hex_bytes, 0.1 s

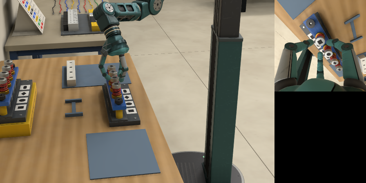R -88 616 1568, 0 100 -1, -60 1 80, 43, tips 0 -31 152, 25 15 153, -25 15 153. Base. Camera 1627, -1 40 92, 100 1 0

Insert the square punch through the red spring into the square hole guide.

75E84276C7F480188F8F88008008008008008007F4807800800800800
